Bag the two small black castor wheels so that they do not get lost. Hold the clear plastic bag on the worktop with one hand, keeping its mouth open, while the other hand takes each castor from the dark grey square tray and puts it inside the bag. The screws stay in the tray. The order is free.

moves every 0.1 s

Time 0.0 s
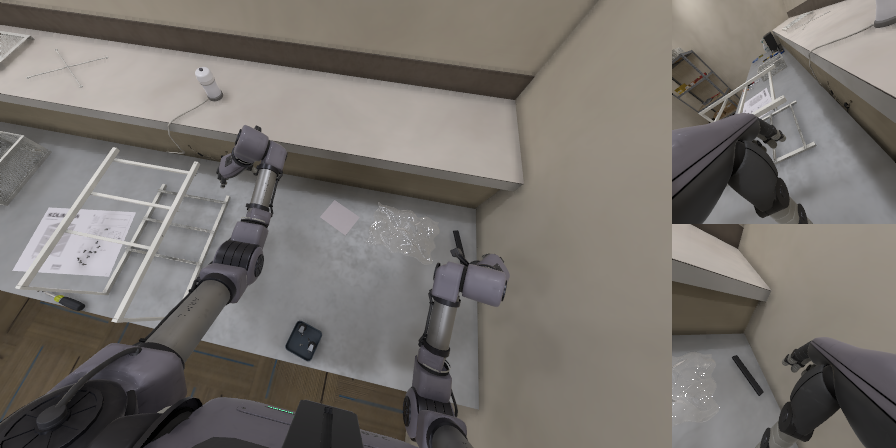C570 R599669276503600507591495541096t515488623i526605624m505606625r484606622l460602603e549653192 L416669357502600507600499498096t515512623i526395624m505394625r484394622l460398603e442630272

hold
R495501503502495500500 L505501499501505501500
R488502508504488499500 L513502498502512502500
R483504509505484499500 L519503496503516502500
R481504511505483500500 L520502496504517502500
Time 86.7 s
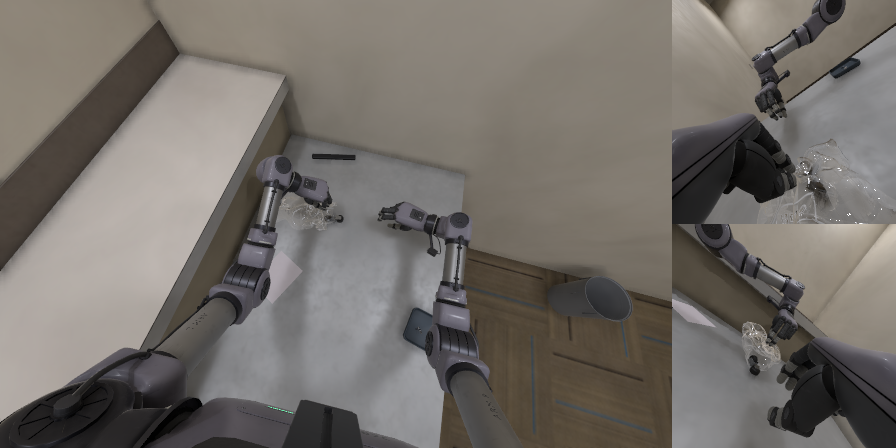C569 R543687324451584524425446537032t518525625i523573626m505571626r489540566l473537559e563647231 L487682336524597496404525514000t515464624i521451625m505454625r488457556l472460551e445642265

Rt550544478i505554486m500558495r499525548l499509530
Rt535558462i506557473m500570479r494577546l491546543
Rt501558457i504534479m500547479r492597516l485575524
Rt488537472m500520486r493573486l486569497
Rt490515489i501505494m500509492l492536485
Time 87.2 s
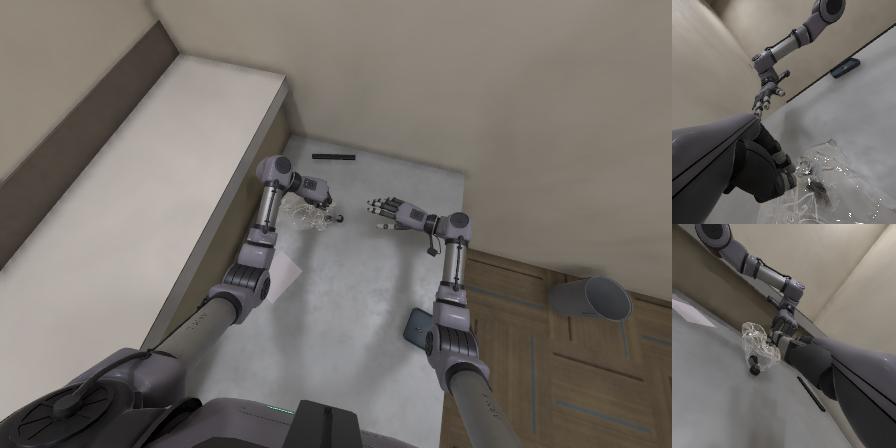C569 R543687324451584524425446537029t563599578i530639602m505646609r481632609l459606598e563647231 L487682336524597496404525514000t515464624i521451625m505454625r488457556l472460551e445642265

Rt496500501i499494507m500498502r499509491l498511492
Rt496487509i496463524m500461518r502482511l501498502
Rt489473512i493430528m500412506r507430513l508466514
Rt478461508i492422514m500407468r508405480l515430497
Rt468458497i495448501m500441450r506428453l514431466
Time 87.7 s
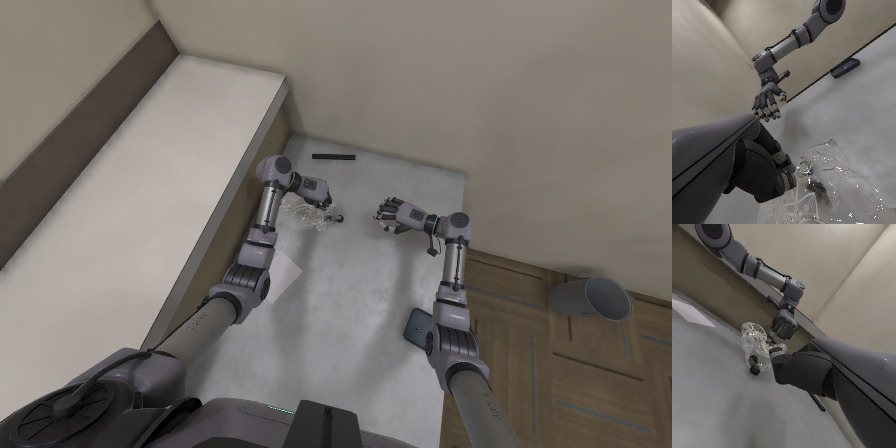C569 R543687324451584524425446537000t552583586i524588628m505580621r485589619l462594603e563647231 L487682336524597496404525514000t515464624i521451625m505454625r488457556l472460551e445642265

Rt474469494r502472454l508460460
Rt486483496r500496479
Rt493496495i500498499m500500496r500500493l500499494
R497501501t497498498i500497499l500500495 L500499500
R484503505t498499498i500497499 L499497500500501501500
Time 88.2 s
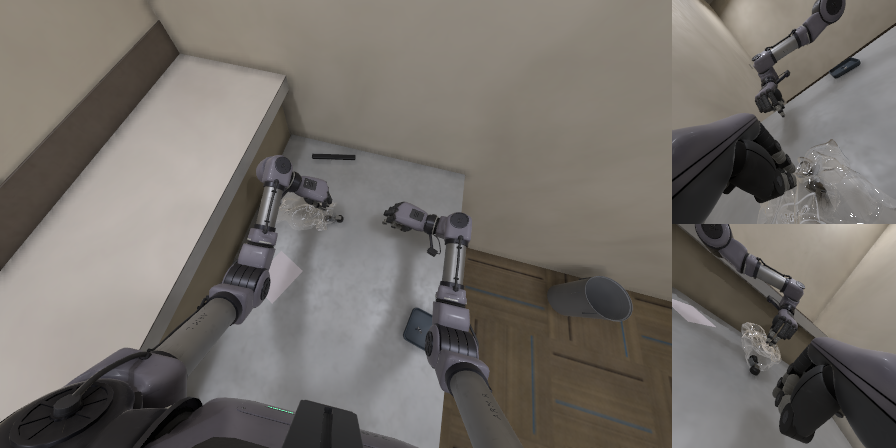C569 R542687324451584524425446537000t523546582i520548625m505544574r489540567l473537563e563647231 L487682336524597496404525514000t515464624i521451625m505454625r488457556l472460551e445642265

R469506511501501501500t498498498 L498495500
R461508513 L497494501
R461508513 L498494500
R462508513501501500500 L499493500
R463508513 L499494501
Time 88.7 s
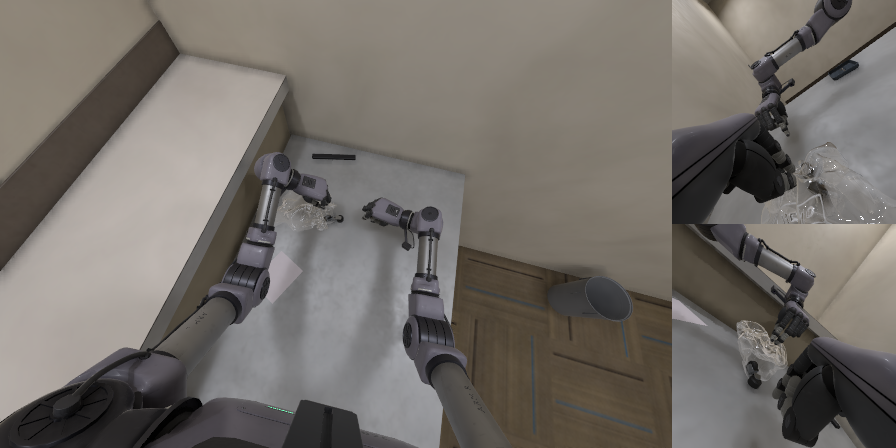C569 R525690330450583525426444537000t521544580i520547624m505544574r489540567l473537560e549646236 L486680336523597496404524515000t515464624i521451625m505454625r488457556l472460551e445642266

R462509514501502501500 L499496500
R463509515
R464511515500502501500
R466510515500503501500
R480506509
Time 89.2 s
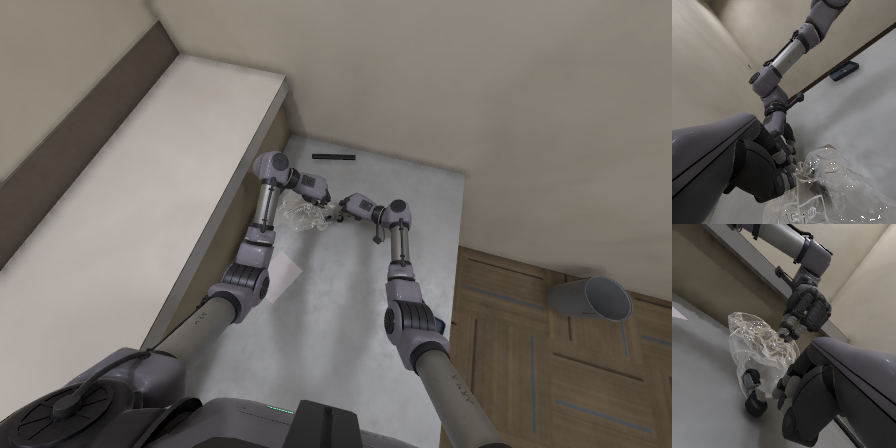C569 R504696338449582527428443539000t521544580i520547624m505544574r489540567l473537560e539640245 L486678336523597496404524515000t515464624i521451625m505454625r488457556l472460551e444642266

hold
R501500499 L501500500
hold
hold
hold
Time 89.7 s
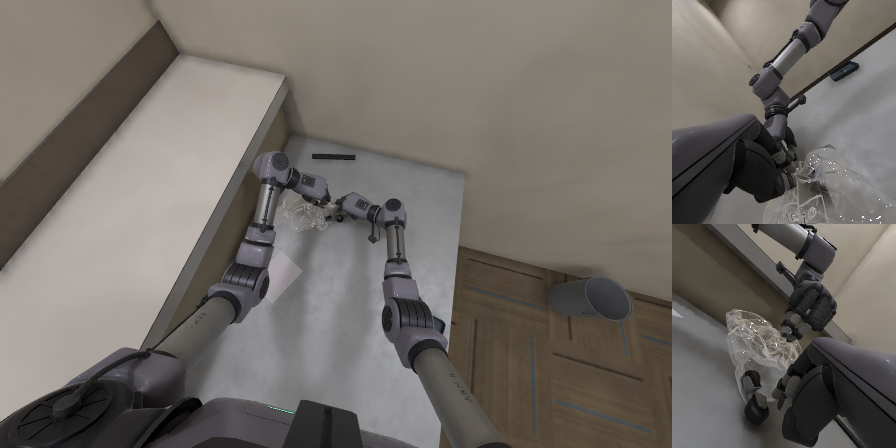C569 R501697340450582528428443540000t521544580i520547624m505544574r489540567l473537560e538640246 L486678336524597496404524515000t515464624i521451625m505454625r488457556l472460551e444642266

hold
hold
hold
hold
hold
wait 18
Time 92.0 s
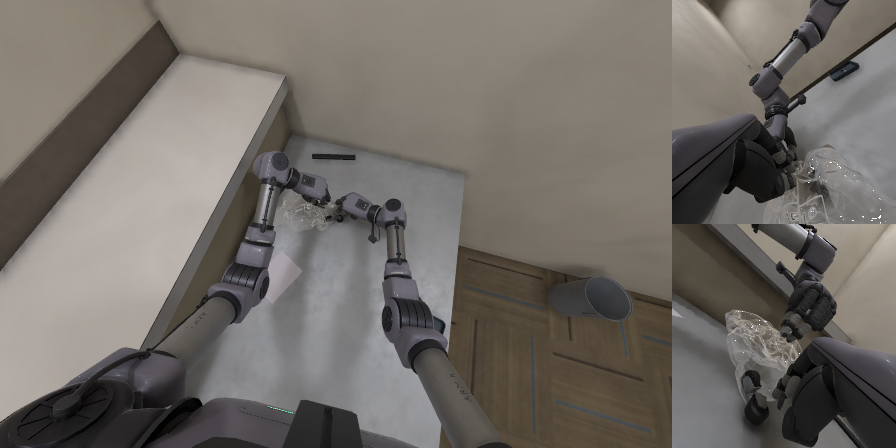C569 R501697340450582528428443540000t521544580i520547624m505544574r489540567l473537560e538640246 L486678336524597496404524515000t515464624i521451625m505454625r488457556l472460551e444642266

R490507502
R480513504501500500500
R481514504
R490512503
R497509501
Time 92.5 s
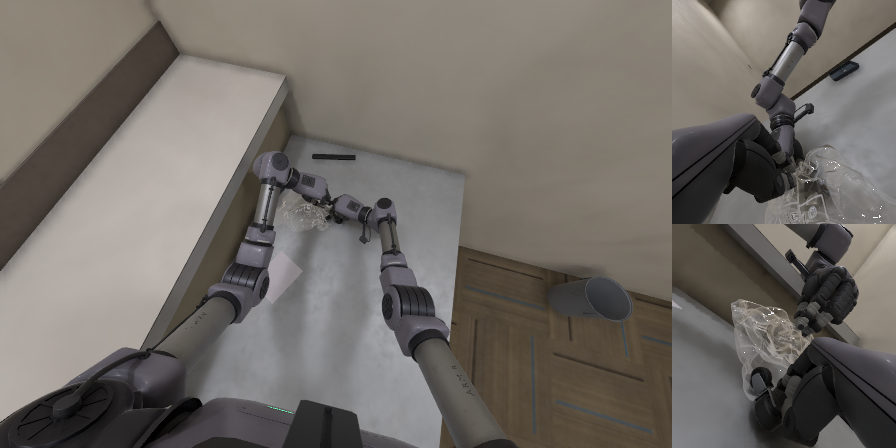C569 R494703341450582528428442539000t521544580i520547624m505544574r489540567l473537560e537634252 L486678336524597496404524515000t515465624i521451625m505454625r488457556l472460551e444642266

R499505500
R499502500
hold
hold
hold
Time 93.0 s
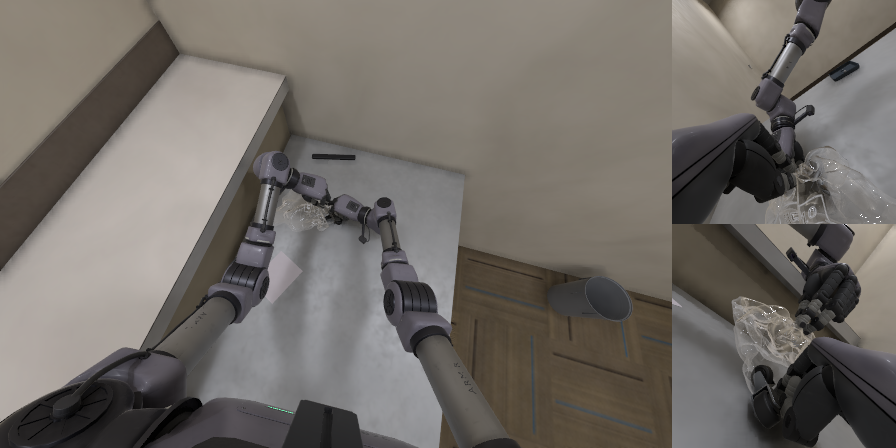C569 R494703342450582529429442539000t521544580i520547625m505544574r489540567l473537560e538632255 L486678336524597496404524515000t515465624i521451625m505454625r488457556l472460551e444642266

hold
hold
hold
R501502498
R505502497499499500500 L500501500
R509502496 L500501499500501499500
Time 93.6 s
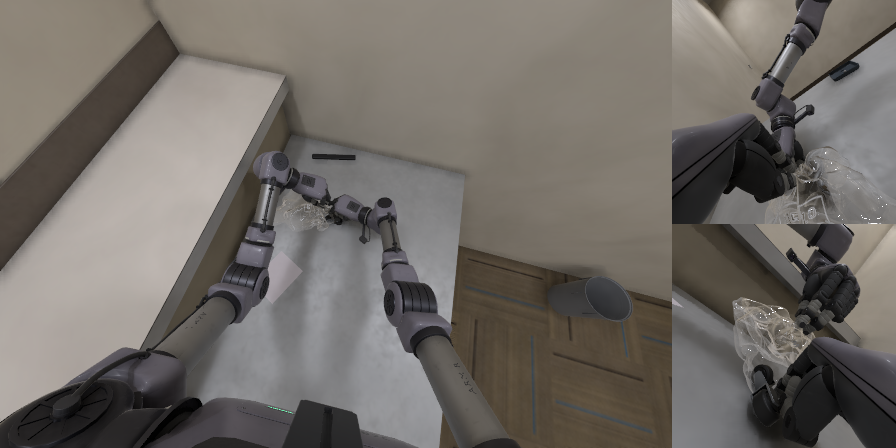C569 R495703341449582528428442539000t521544580i521549625m505544574r489540567l473537560e538633255 L486678336524597496404524515000t515464624i521451625m505454625r488457556l472460551e444642266

R514502495500498499500 L501502499
R516502493500497499500i500497499 L501503499500500498500
R519502493500497500500 L503505499499500497500
R520502493500498500500i500495498 L502506498499500497500
R522501493500497500500 L502506498500500497500
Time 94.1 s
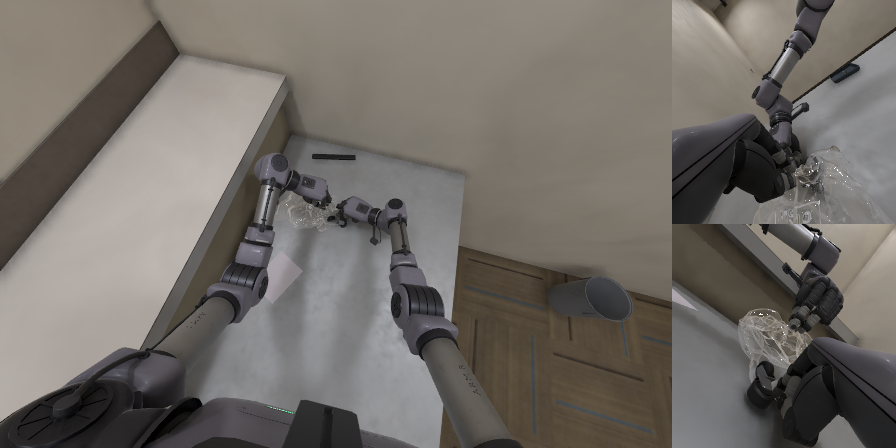C569 R502703339449582526427442536000t521544580i521550625m505544574r489540567l473537560e543635252 L487680336527596495405527516000t515465624i521451625m505454625r488457556l472460551e443642266

R521502492500497500500i500495498 L502507498500500497500
R521502493500497500500i500495498 L503508499499499496500
R520502493499497500500 L503508498499499496500
R520502493499497499500 L503509498499500496500
R518502493i500494498 L503508498499500496500
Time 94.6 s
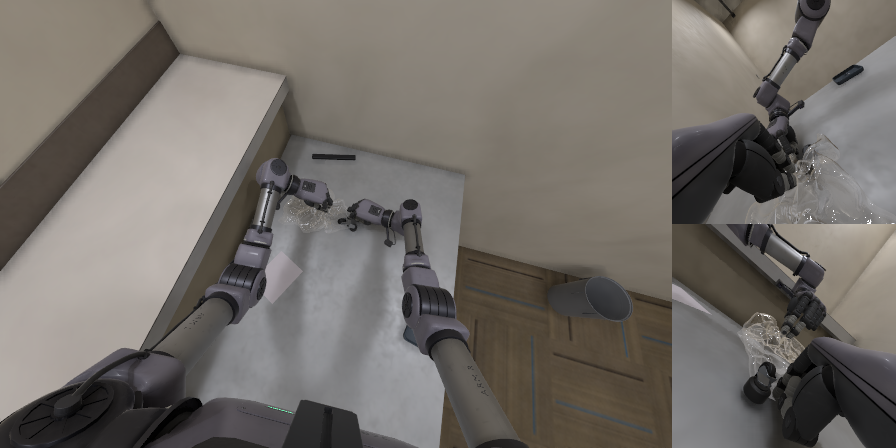C569 R514703335447582523425442532000t521544580i521549625m505544574r489540567l473537560e549635252 L489684335534594494407535515000t515465624i521451625m505454625r488457556l472460551e442642265

R516502494500498500500 L502506498500500496500
R512502494500498500500 L502506498500500497500
R508502496i499493497 L502504499
hold
hold
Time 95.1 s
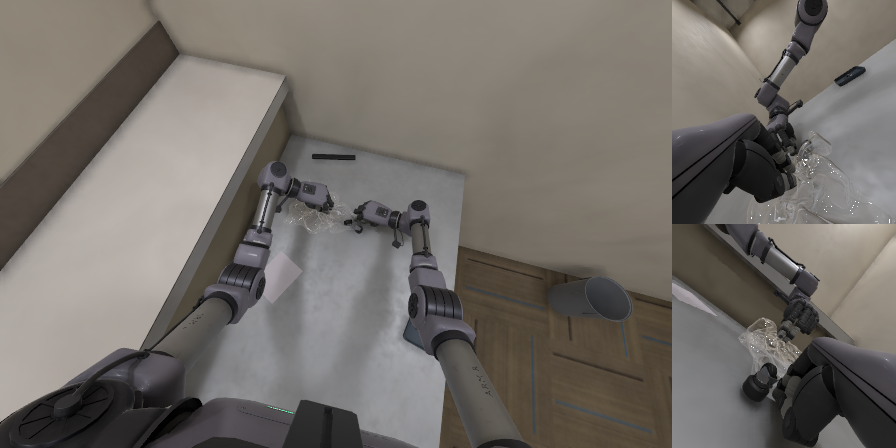C569 R518703334447581522424442530000t521544580i520547624m505544574r489540567l473537560e552635252 L490687335538592494409539515000t515465624i521451625m505454625r488457556l472460551e442642265

Ri499494497
Ri499493497
Ri500495498
Ri500495498
Ri499494497 L501500499
hold
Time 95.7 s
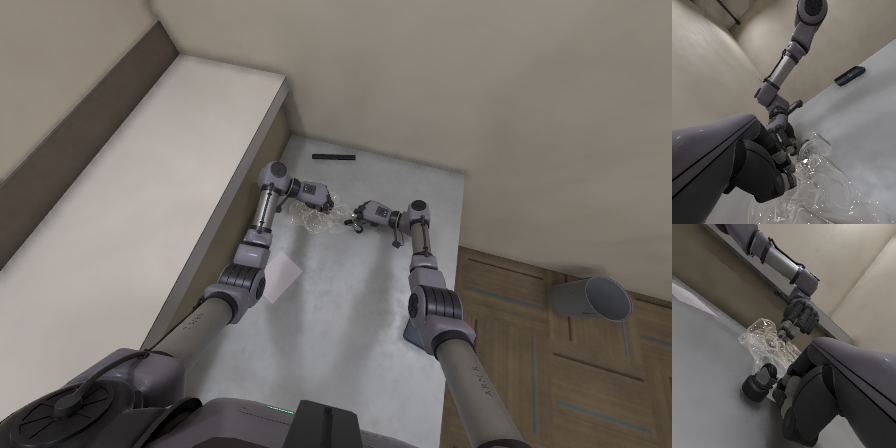C569 R518703334447582522424442530000t521544580i520546624m505544574r489540567l473537560e552635252 L490687335538592494409539515000t515465624i521451625m505454625r488457556l472460551e442642265

Ri499493497
hold
hold
Ri499493497
R503503497 L500499499
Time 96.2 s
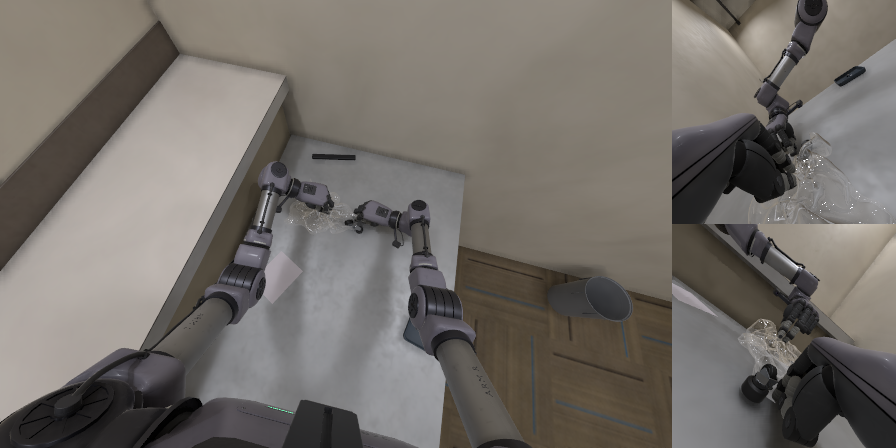C569 R518703334447581522424442530000t521544580i520545624m505544574r489540567l473537560e552635252 L490687334538592494409539515000t515465624i521451625m505454625r488457556l472460551e442642265

R507502496i500495497 L500497499
R510502496 L501495500
R510503496i500496498 L501495500
R510502496i500494498 L501494501500500501500
R510502495i499493497 L501494500
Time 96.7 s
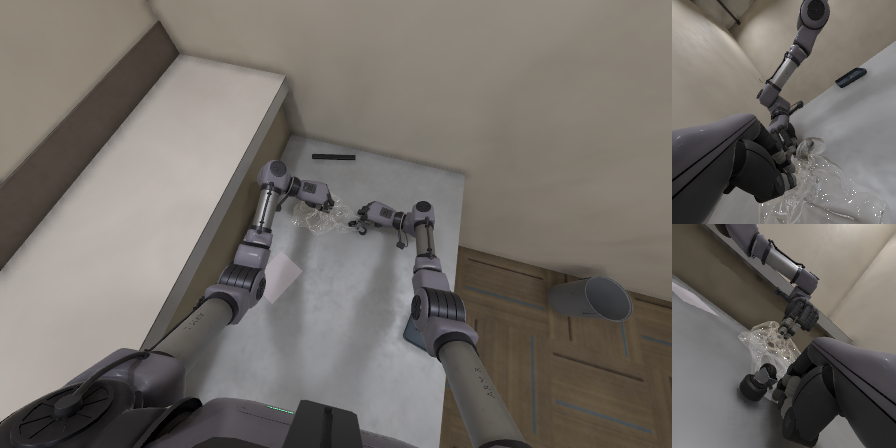C569 R522703333447582522424442530000t521544580i520545624m505544574r489540567l473537560e554636250 L490684335537593494409538515000t515464624i521451625m505454625r488457556l472460551e442642265

R510502495i500494497 L501494500500500501500
R510503496 L500495500500500502500
R508503496i500496498 L500496501
Ri499492496
R502502498
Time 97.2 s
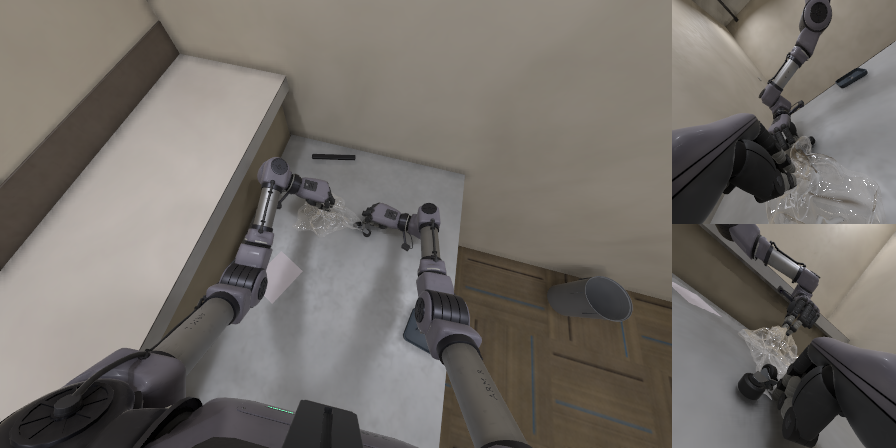C569 R526703332447582522424442530000t521544580i520545623m505544574r489540567l473537560e556637249 L491682335536593494408536515000t515464624i521451625m505454625r488457556l472460551e443642265

Ri499491496
hold
hold
Ri500494497
Ri500495497
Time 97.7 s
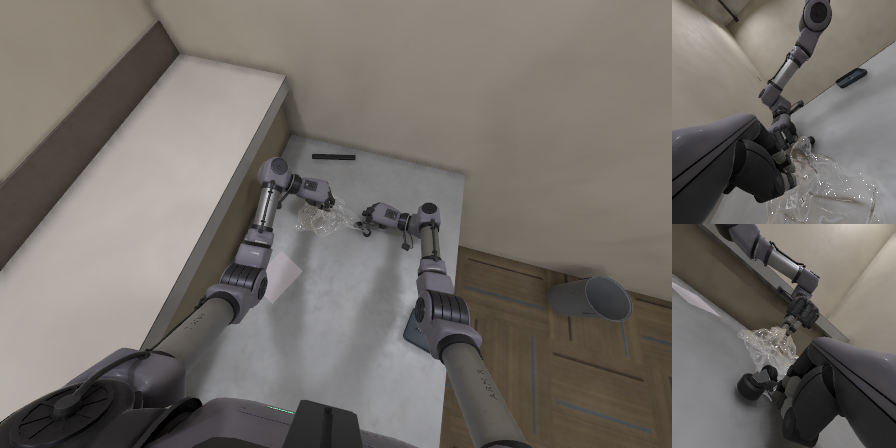C569 R526703332447582522424442530000t521544580i520543623m505544574r489540567l473537560e556637249 L491682335536593494408536515000t515464624i521451625m505454625r488457556l472460551e443642265

L501500499
Ri500496498 L508500498
L515501497
L519502496500500499500
Ri500496498 L520503496
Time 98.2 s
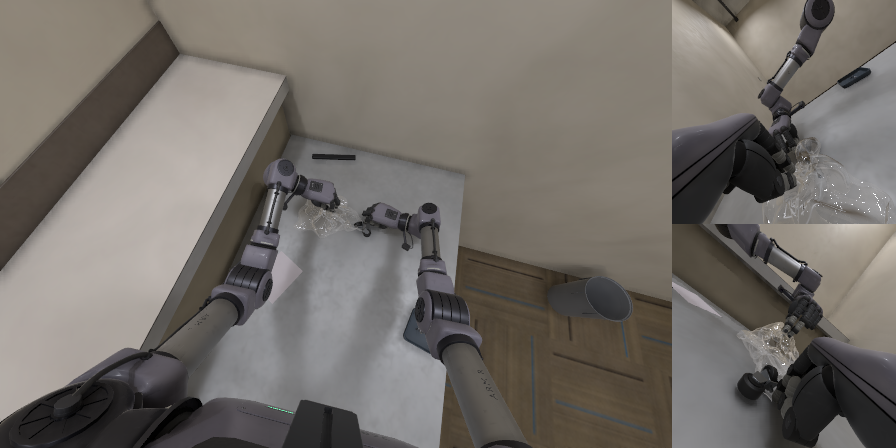C569 R526703332447582522424442530000t521544580i520543622m505544574r489540567l473537560e556637249 L496682334536593494408537515000t515464624i521451625m505454625r488457556l472460551e447642264

Ri500495498 L519503496
L518502497
L511501498
Ri500495497
Ri500496497
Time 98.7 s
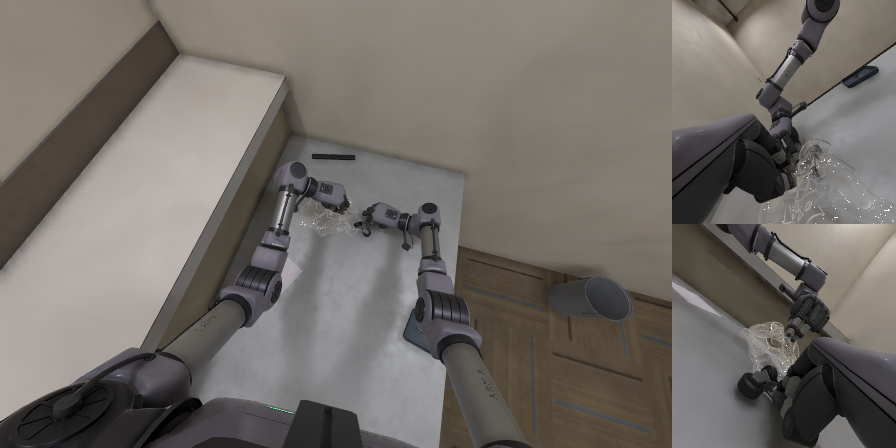C569 R526703332447582522424442530000t521544580i520542623m505544574r489540567l473537560e556637249 L503683333536593494408537515000t515464624i521451625m505454625r488457556l472460551e452642264

Ri500496498 L500500499500500499500
Ri500496498
Ri500495498
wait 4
Ri500496498
hold
Ri500497498
Ri500497499
Ri500498499
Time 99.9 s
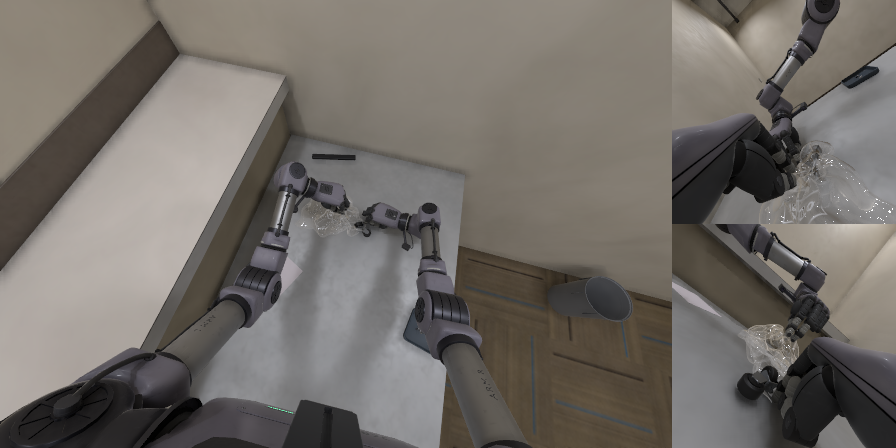C569 R526703332447582522424442530000t521544580i520541622m505544574r489540567l473537560e556637249 L503683333537593494409538515000t515464624i521451625m505454625r488457556l472460551e452642264

hold
Ri500497498
Ri500498498
Ri500498499
Ri500502501
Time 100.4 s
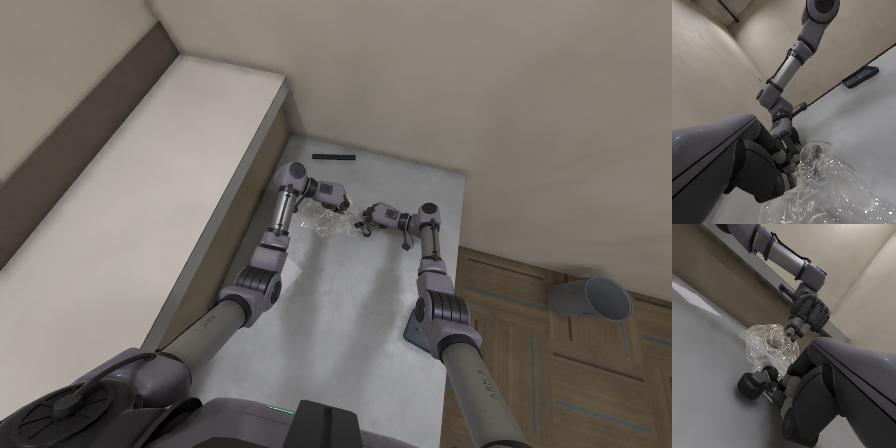C569 R526703332447582522424442530000t521544580i520542622m505544574r489540567l473537560e556637249 L503683333537593494409538515000t515464624i521451625m505454625r488457556l472460551e452642264

hold
Ri500501500
hold
hold
hold
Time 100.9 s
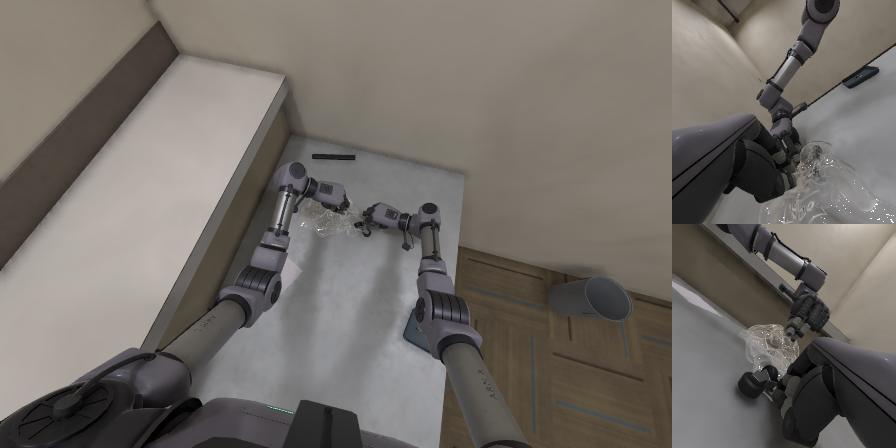C569 R527703332447582522424442530000t521544580i520543623m505544574r489540567l473537560e556637249 L503683333537593494409538515000t515464624i521451625m505454625r488457556l472460551e452642264

R502495499
R504488500499500500500
R508479501495504501500i500501501
R511475501490509501500i500503502
R508481499488511501500
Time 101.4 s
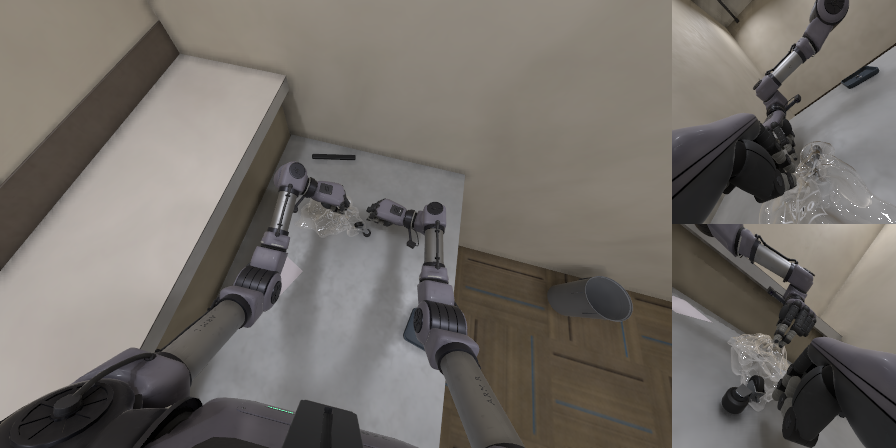C569 R530695332448583519427445539000t521544580i520545624m505544574r489540567l473537560e556642242 L503683333537593494409538515000t515464624i521451625m505454625r488457556l472460551e452642264

R503491498488511502500i500502501
R501496498488510502500
R502496499488511501500
R502496499488511501500
R501496498488510502500
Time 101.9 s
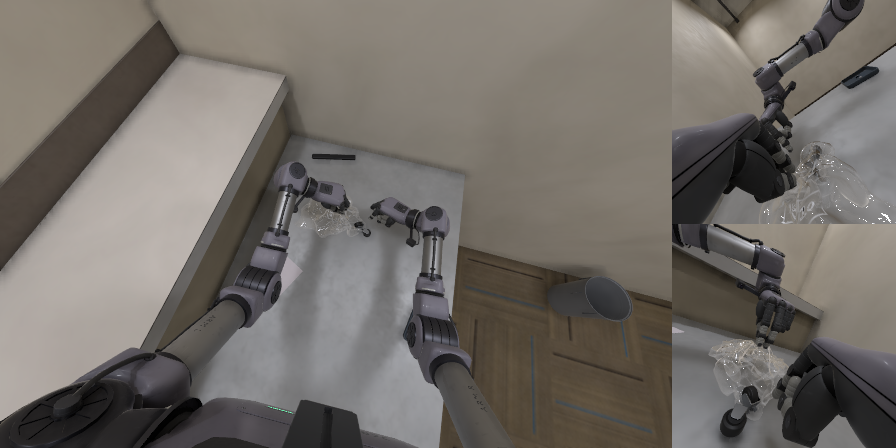C569 R531691331449585510439455566000t521544580i520547625m505544574r489540567l473537560e553646236 L503683333537593494409538515000t515464624i521451625m505454625r488457556l472460551e452642264

R501496499488511501500
R501496499488511501500
R501496498488511501500
R502496498488511501500
R502497499488510501500
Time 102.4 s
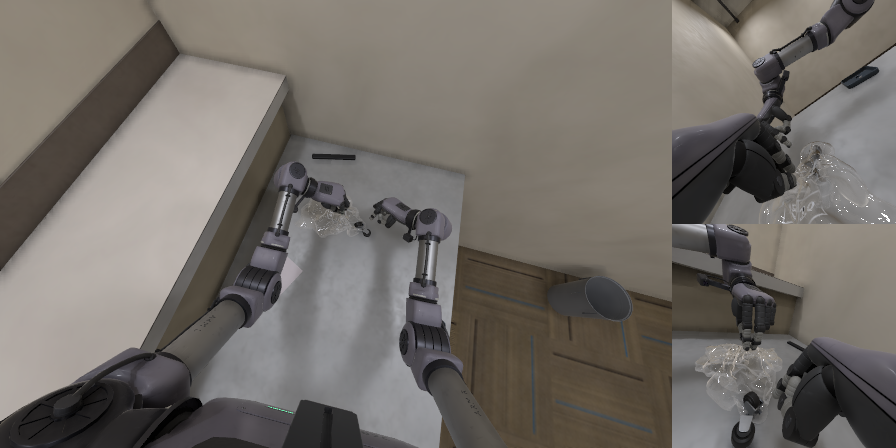C569 R532689329448585501456472585000t521544580i520547625m505544574r489540567l473537560e548648232 L503683333537593494409538515000t515464624i521451625m505454625r488457556l472460551e452642264

R502497499488510501500
R502496499489511501500
R502497498489510501500
R501498499493506501500
R500499500
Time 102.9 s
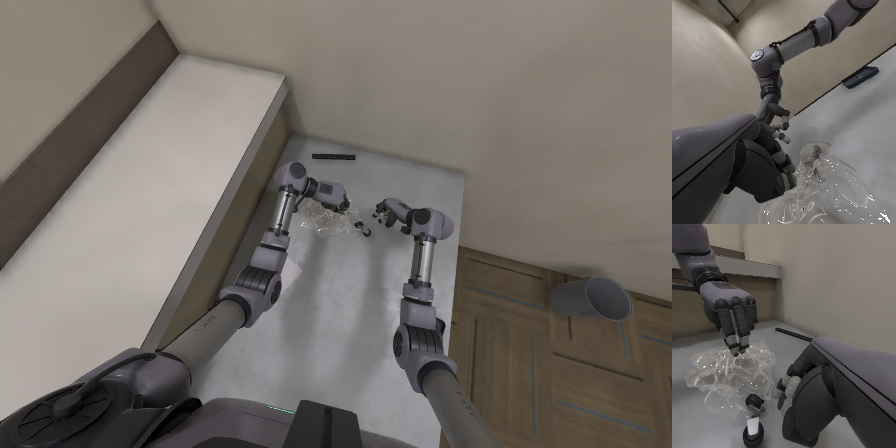C569 R533688328445584494472488595000t521544580i520547625m505544574r489540567l473537560e545648232 L503683333537593494409538515000t515464624i521451625m505454625r488457556l472460551e452642264

hold
hold
hold
Rt500501507i501509502m500500504
Rt498492529i502525505m500503521
Rt496468543i504545503m500523542
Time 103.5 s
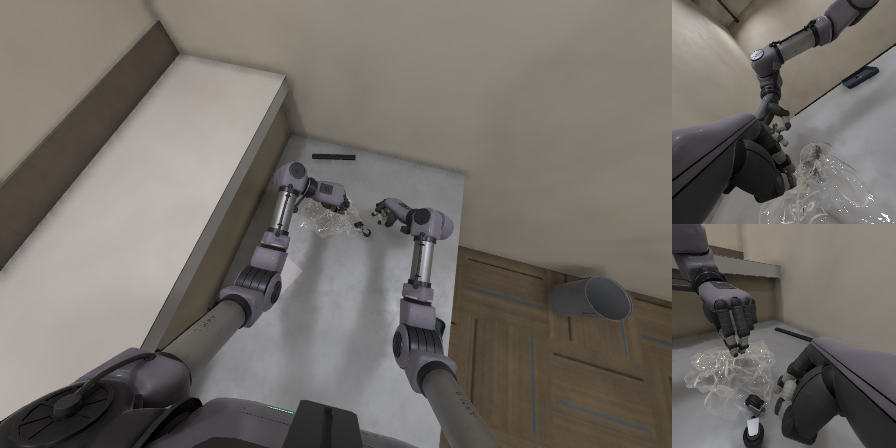C569 R533687328445583494473489596000t520541600i522563629m505544589r489540567l473537560e545648231 L503683333537593494409538515000t515464624i521451625m505454625r488457556l472460551e452642264

Rt495449533i504544499m500554544
Rt497456514i503534495m500552527
Rt499475500m500534507
Rt499489498m500517500
hold
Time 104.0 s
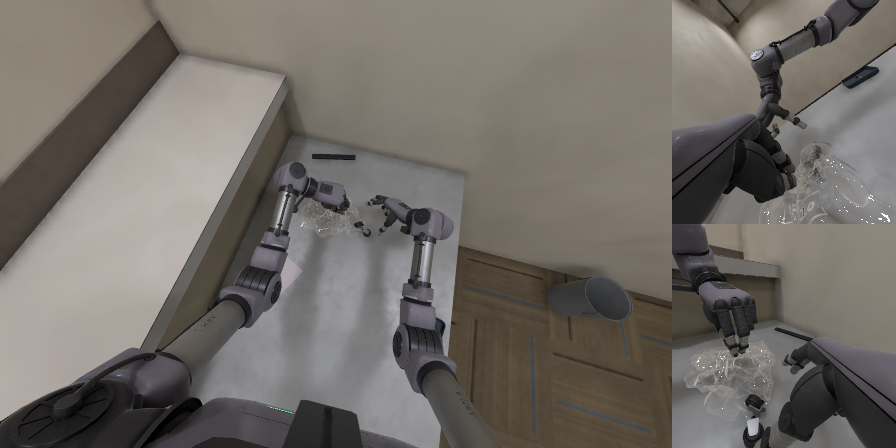C569 R533687328445583494473489596096t515489623i526605624m505604626r489540567l473537560e545648231 L503683333537593494409538515000t515464624i521451625m505454625r488457556l472460551e452642264

hold
R495502500500500499500t500502501i500498501m500498500
R490504499501501498500t500505501i499495501m500494499
R487506498501501498500t500508501i499492501m500491500
R487506498t500510501i499491500m500490500
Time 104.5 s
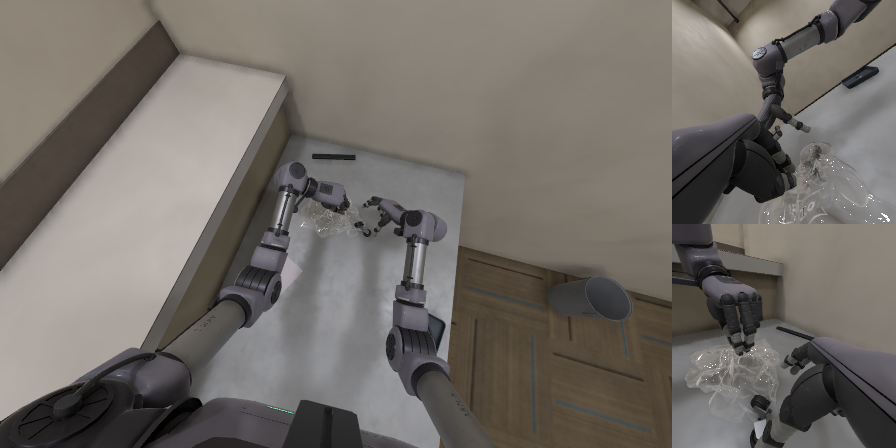C569 R529689328447585495473489596090t515494624i525598626m505599625r489540567l473537560e541649230 L503683333537593494409538515000t515464624i521451625m505454625r488457556l472460551e452642264

R490504500501501498500t500511500i499490499m500489500
R492503500t500508500i499490500m500489500
Ri499490500m500489500
Rt500502498i499490500m500489500
Rt500505500i499490500m500489500
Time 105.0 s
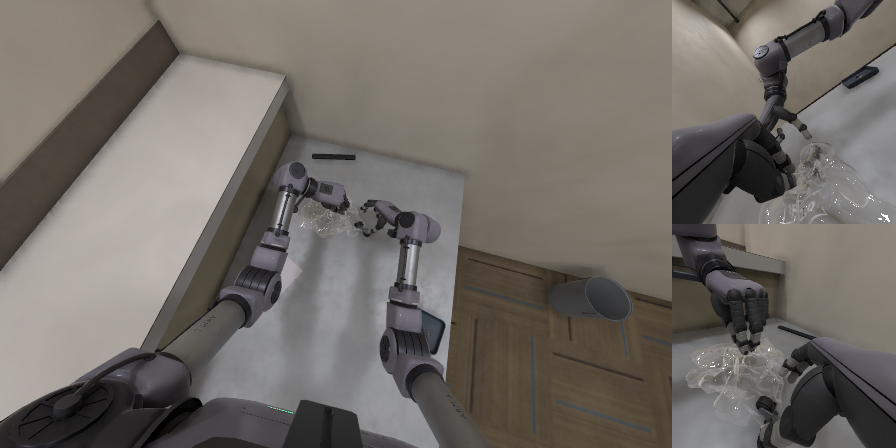C569 R526691328448586496474488596064t515504624i524583625m505583625r489540567l473537560e537649230 L503683333537593494409538515000t515464624i521451625m505454625r488457556l472460551e452642264

Rt500509500i499490500m500490500
Rt500510500i499489500m500490500
Rt500511500i500495500m500495500
Rt500511500i500496500m500496500
Rt500501500i500499500m500499500
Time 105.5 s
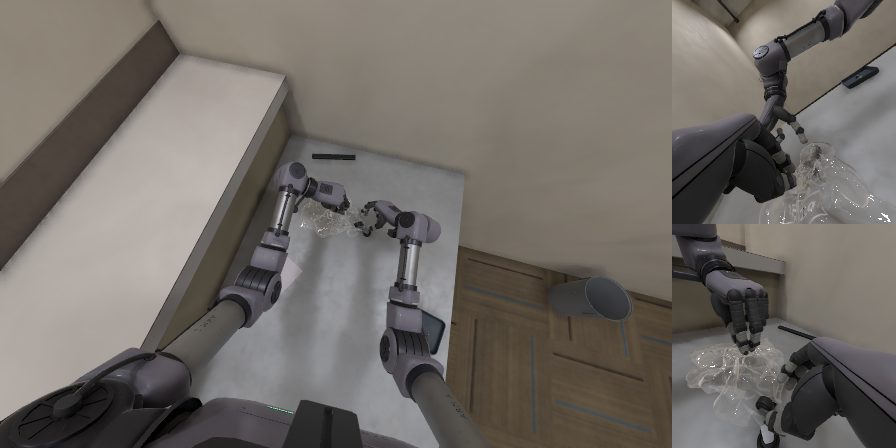C569 R526691328448586496474488596035t515520624i523570625m505570625r489540567l473537560e537649230 L503683333537593494409538515000t515464624i521451625m505454625r488457556l472460551e452642264

Rt500504499i500495499m500496499r500500498l500501499
Rt500501500i500499500m500499500r500500499
R497502500499500503500t500505500
R492505500498499508500t500500501r500500501l500500501
R490508500498499509500t500507499i500497499m500497499r500500499l500500499
R490512500t500502500i500501500m500501500r500500501l500500501
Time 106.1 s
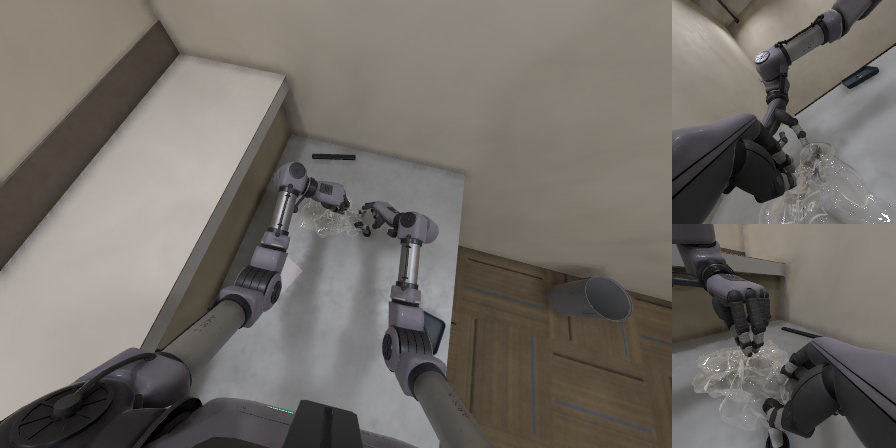C569 R523692328441581494474488596030t515523624i522568625m505568625r489540566l473538559e539648230 L503683333537593494409538515000t515464624i521451625m505454625r488457556l472460551e452642264

R492510500i500501500
R495504500r500500501
R499501500
hold
hold
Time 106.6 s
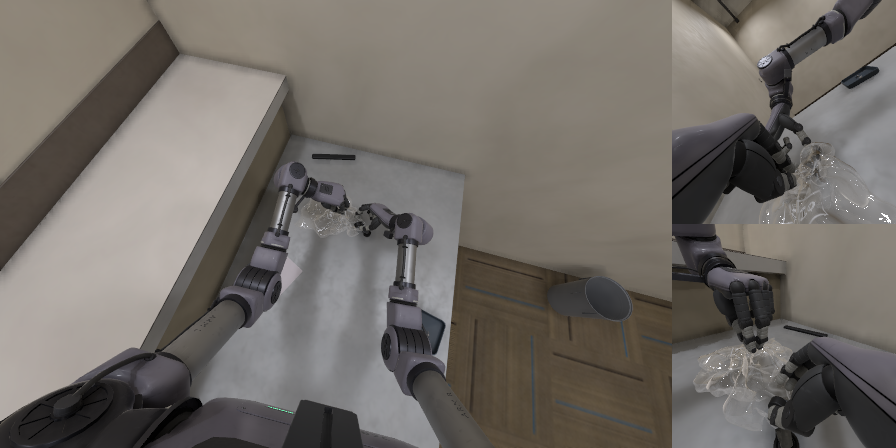C569 R521695328441580494474488596029t515525624i522569625m505569625r489540566l473538560e538648231 L503683333537593494409538515000t515464624i521451625m505454625r488457556l472460551e452642264

hold
R499505500500500501500t500502500i500498500m500498500
R498509500t500505499i500499500m500498499r500500499l500500499
R499510500t500501500m500499500r500500499
R500508500t500502500m500499500
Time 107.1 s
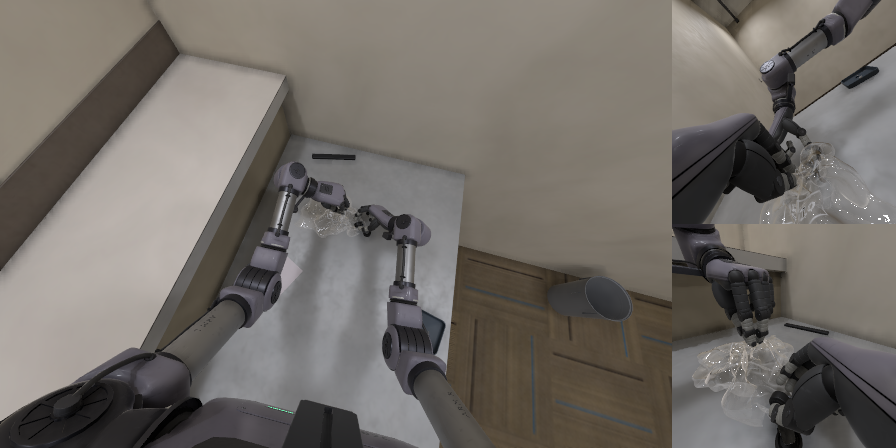C569 R520698328440580494474488596025t515528624i522568625m505567625r489540566l473538559e539648231 L503683333537593494409538515000t515464624i521451625m505454625r488457556l472460551e452642264

R500505500t500506499i500497500m500497500r500500499l500500499
R500503500t500501500i500500501m500499500r500500501l500499500
Rt500504499i500498499m500498499r500500499l500500499
Rt500496501i500501500m500501501r500500501l500500501
Rm500501501
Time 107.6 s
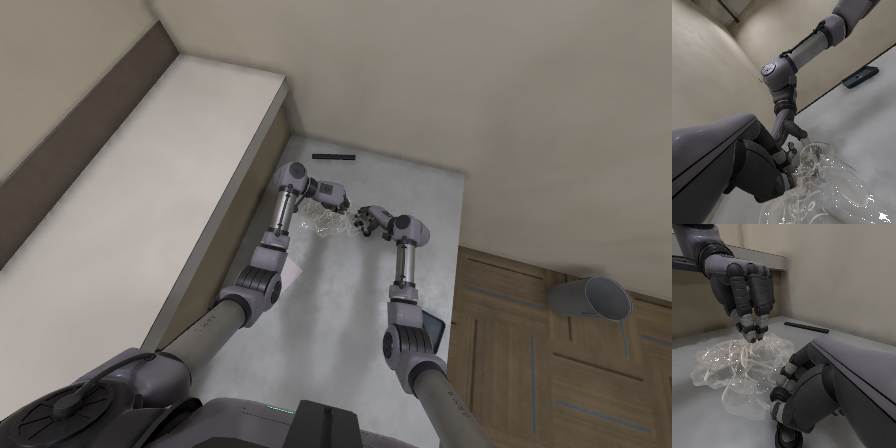C569 R520700328440580494474488596022t515529624i522567625m505566625r489540566l473538559e539648231 L503683333537593494409538515000t515464624i521451625m505454625r488457556l472460551e452642264

Ri500501501
hold
hold
hold
Rt500504500i500495500m500496500
Rt500506500i499494500m500494500
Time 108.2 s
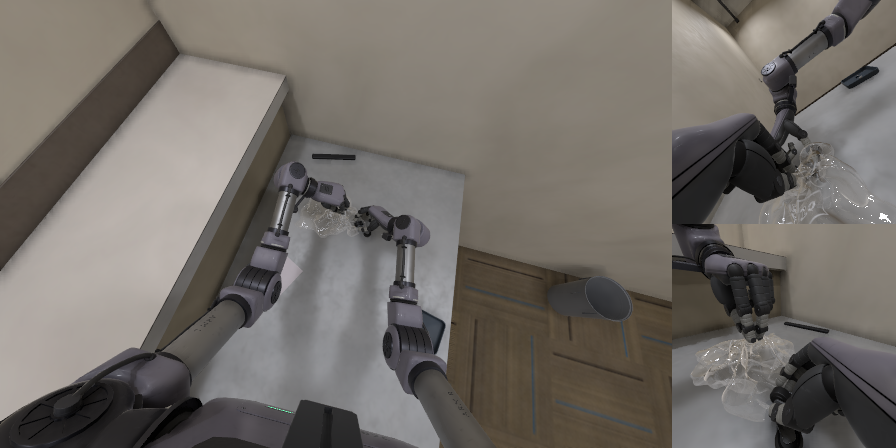C569 R520700328440580494474488596020t515529625i522565626m505564626r489540566l473538560e539648231 L503683333537593494409538515000t515464624i521451625m505454625r488457556l472460551e452642264

Ri499493500m500494500
Rt500501500i499493500m500499500
Rt500505499i500496499m500497499
Rt501513496i499493497m500493497r500500498l500500498
Rt501519494i499491496m500490496r500500497
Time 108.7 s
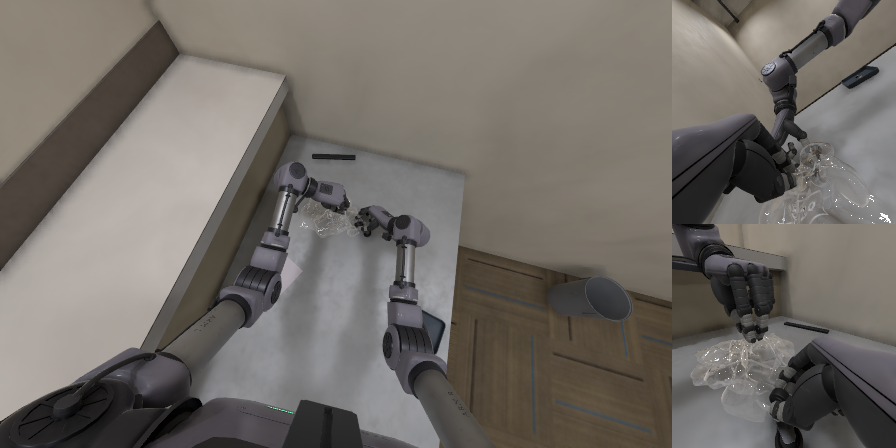C569 R520700328440580494474488596015t515531625i522560626m505561626r489540565l473538559e539648231 L503683333537593494409538515000t515464624i521451625m505454625r488457556l472460551e452642264

Rt502520494i499490497m500490496r500500497l500500497
Ri499490497r500500497
Rr500500497l500500498
Rr500500497l500500498
hold
Rm500490496r500501497l500500498
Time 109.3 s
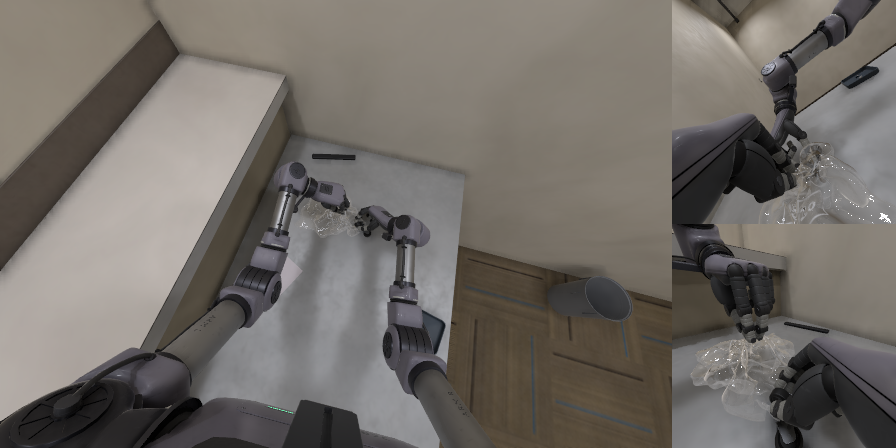C569 R520700328440580494474488596014t515531625i522560626m505561626r489540559l473538554e539648231 L503683333537593494409538515000t515464624i521451625m505454625r488457556l472460551e452642264

hold
Rr500501498l500501498
R501498500
R501493500t502520494r500501498l500501498
R501489500502499500500
R501487500507496500500
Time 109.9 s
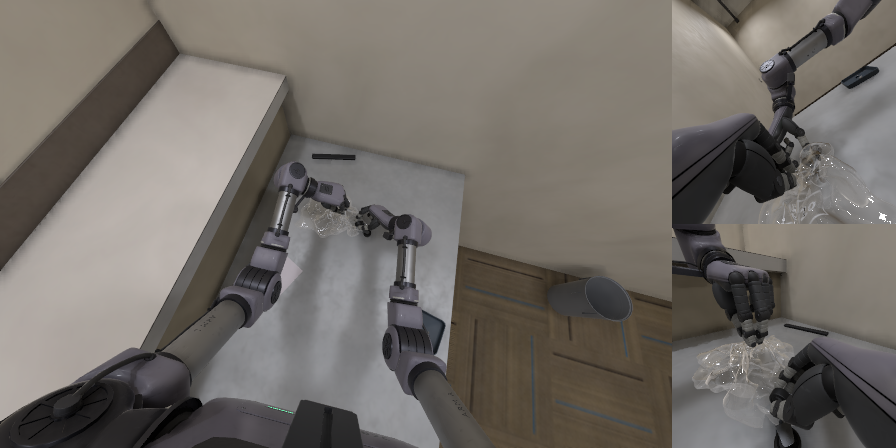C569 R521697328440580494473487595014t515531625i522560626m505561626r488542556l473539552e539648231 L503683333537593494409538515000t515464624i521451625m505454625r488457556l472460551e452642264

R501489501511493500500r500501500l500501499
R501494501513492499500
R501497501514491499500
R500499500514491500500
R500499500514491500500
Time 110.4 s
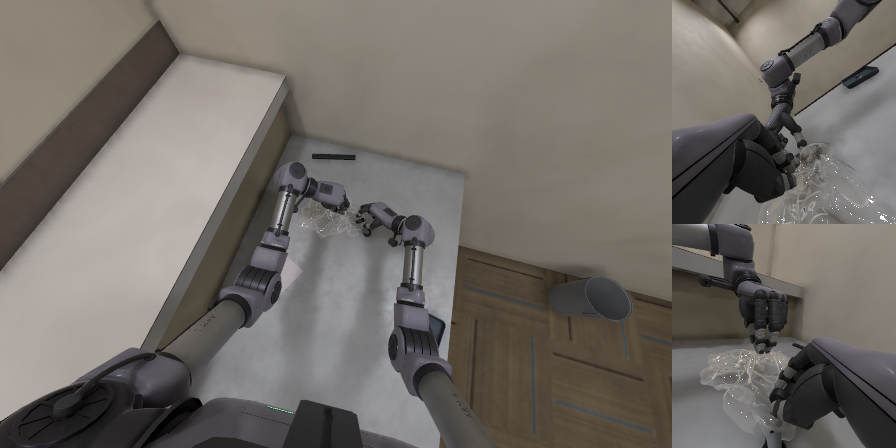C569 R521694328441581505459465584014t515531625i522560626m505561626r488543556l472540551e543649230 L503683333537593494409538515000t515464624i521451625m505454625r488457556l472460551e452642264

R500499501514491500500
R500499501514491499500
R501499501514491499500
R500499500515490500500
R501499500514491500500
